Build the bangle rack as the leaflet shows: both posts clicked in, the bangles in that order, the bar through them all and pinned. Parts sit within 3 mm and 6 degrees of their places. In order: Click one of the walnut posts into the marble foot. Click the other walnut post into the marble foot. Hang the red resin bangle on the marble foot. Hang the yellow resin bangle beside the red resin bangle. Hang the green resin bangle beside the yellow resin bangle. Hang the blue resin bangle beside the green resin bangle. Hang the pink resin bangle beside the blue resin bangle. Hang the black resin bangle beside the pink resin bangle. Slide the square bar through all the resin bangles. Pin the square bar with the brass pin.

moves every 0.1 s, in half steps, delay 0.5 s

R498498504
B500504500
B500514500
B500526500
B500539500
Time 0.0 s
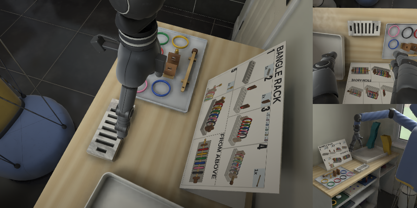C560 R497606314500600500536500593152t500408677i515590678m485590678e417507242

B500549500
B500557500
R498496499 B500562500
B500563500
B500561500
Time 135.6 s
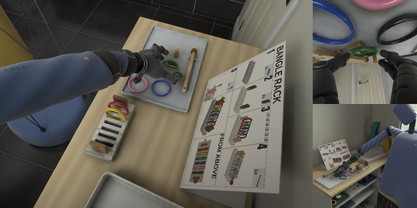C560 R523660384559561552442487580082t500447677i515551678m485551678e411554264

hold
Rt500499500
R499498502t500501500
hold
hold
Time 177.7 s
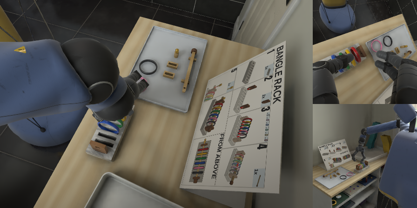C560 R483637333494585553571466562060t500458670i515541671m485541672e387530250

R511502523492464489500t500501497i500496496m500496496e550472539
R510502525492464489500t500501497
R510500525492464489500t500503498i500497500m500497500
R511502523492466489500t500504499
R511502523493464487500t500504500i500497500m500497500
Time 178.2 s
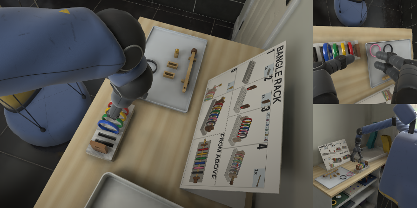C560 R486638339487588545542464583051t500462663i515535662m485535663e400524257

R510500525493464487500t500503500
R510500525493464487500t500505500i500497500m500497500e537474538
R510500525492466489500t500503499i500499500m500499499
R510498525492464489500t500503500i500497500m500497500
R510500525492464489500t500500499i500499500m500499500
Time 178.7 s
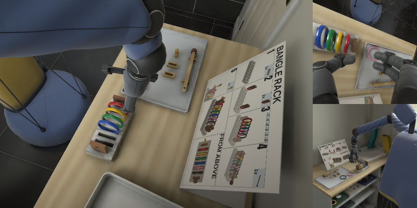C560 R489640344483593534509467594043t500466659i515531660m485531660e412517267

R511500523493464487500t500502499i500498499m500497499
R510502521493466487500t500501500i500500501m500499500
R509502522495466488500t500501500i500498500m500498500
R509502522493464487500t500502501i500497501m500497501e525480535
R509502522492464489500t500504500i500495500m500495500
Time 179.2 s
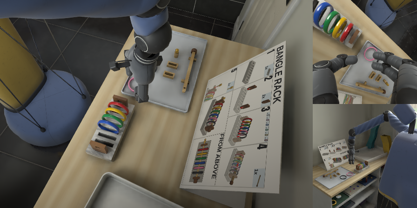C560 R492641350483596522474474593035t500470659i515528660m485528660e421510277

R508502524492464489500t500504500i500495500m500495500
R510504525493464487500t500504500i500495500m500495500
R510506525493464487500t500503500i500496500
R508512524495466488500t500503500i500496500m500497500
R507526521495468488500t500503500e522502527
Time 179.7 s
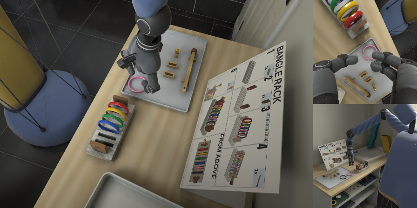C560 R495642354488598512445483582032t500472658i515526660m485526660e428505286

R506540519494472490500t500499500i500499500m500499500
R503548513496482494500t500501499i500498499m500497499
R499554506i500499500m500499500
R500548500t500503499i500498499m500498499e510556489
R499542502t500502500i500501500m500501500e506564483
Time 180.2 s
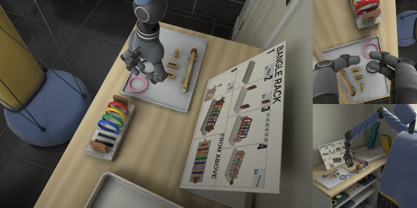C560 R498644360495600503420494560020t500477659i515520660m485520660e433501294

R497528501
R498516504t500501501m500501501
hold
hold
hold
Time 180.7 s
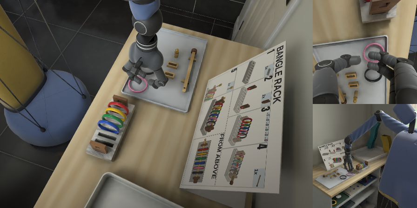C560 R499657362499600500412499548016t500479658i515517660m485517660e438508297

R499498502
hold
hold
R499500502
R500502500
R498506499
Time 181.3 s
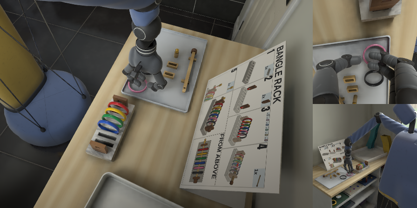C560 R499662362500600500412500548015t500481659i515518660m485518660e439514296

R498510499
R497512501498500499500
R499512502
R499510502
R499508502
R499506502
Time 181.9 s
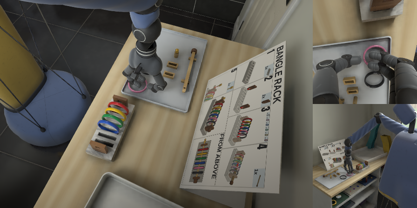C560 R499664362500600500412499548015t500481659i515518660m485518660e439515295

R498504504
hold
hold
hold
Rt500505500i500495500m500495500
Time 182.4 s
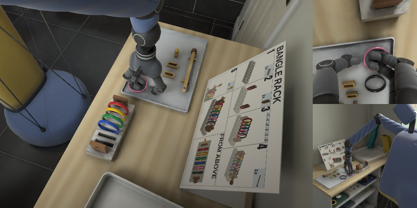C560 R499667361500600500412500548015t500481659i515518660m485518660e440517296

hold
Rt500505500m500495500
Rt500499500i500499500m500495500
Rt500500499i500499499m500498499
Rt500501498i500498499m500498498
Ri500499499m500500498
Rt500503499i500498499m500499499
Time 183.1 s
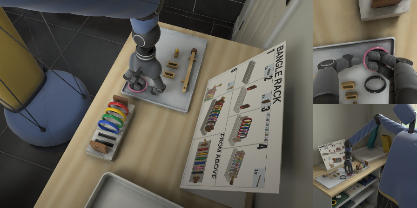C560 R499667361500600500412500548009t500484659i515515660m485515660e440518296

hold
hold
R499494502m500498499
R499492502
R498490504
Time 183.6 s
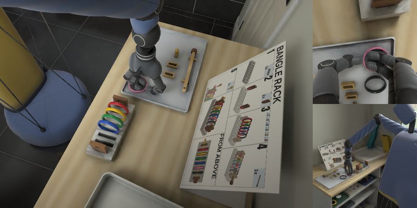C560 R499667361500600500412500548008t500484658i515515660m485514660e440518296

R498488504
R499484502
R499482502
R499480502
R499482502
